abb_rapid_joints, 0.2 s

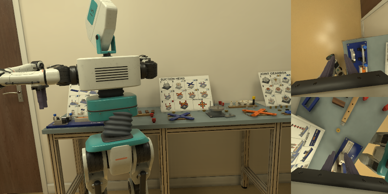R joints 97 16 -89 103 -83 91 -5, 387 -8 156, 0 0 -100, -100 -4 0, 38. L joints 82 93 -69 126 -82 99 -74, 311 403 168, 0 0 -100, 95 -31 0, 38. Torso joints 363. Base. Camera -1137 151 434, 94 -28 -18, -30 -95 -5
T_ROB_R: MoveAbsJ [97.3,15.9,-89.2,102.8,-82.8,91.0,-5.3], vmax, fine, tool0;
T_ROB_R: g_MoveTo 37.9;
T_ROB_L: MoveAbsJ [81.5,92.9,-69.4,126.1,-82.3,99.3,-74.4], vmax, fine, tool0;
T_ROB_L: g_MoveTo 37.9;
Set_torso [363.4];
Set_base [0.0,0.0,0.0];

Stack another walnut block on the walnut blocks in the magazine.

T_ROB_R: MoveAbsJ [96.4,19.9,-89.5,104.9,-83.6,91.4,-15.2], vmax, fine, tool0;
